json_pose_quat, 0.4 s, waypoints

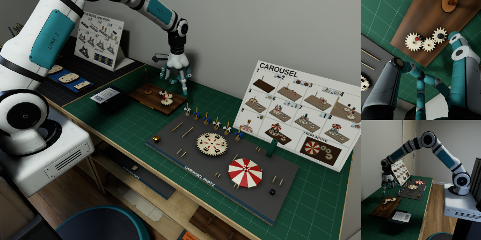R 673 -30 124, 0 0 -100, 97 -26 0, 10, tips 0 -13 132, 90 -29 145, 8 11 132, -8 10 132, -99 -32 140. Base. Camera -31 -570 644, 61 45 -65, 60 -80 1
{"arm": {"position": [0.673, -0.030, 0.124], "rotation": [0.001, 0.793, 0.609, -0.001], "gripper": 0.010, "thumb": [0.000, -0.013, 0.132], "index": [0.090, -0.029, 0.145], "middle": [0.008, 0.011, 0.132], "ring": [-0.008, 0.010, 0.132], "little": [-0.099, -0.032, 0.140]}, "base": [0.000, 0.000, 0.000]}

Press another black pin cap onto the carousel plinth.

{"arm": {"position": [0.664, 0.022, 0.064], "rotation": [0.000, 0.791, 0.612, 0.002], "gripper": 0.000, "thumb": [0.000, 0.004, 0.117], "index": [0.089, -0.029, 0.145], "middle": [-0.002, -0.002, 0.119], "ring": [0.002, -0.003, 0.119], "little": [-0.099, -0.032, 0.141]}}
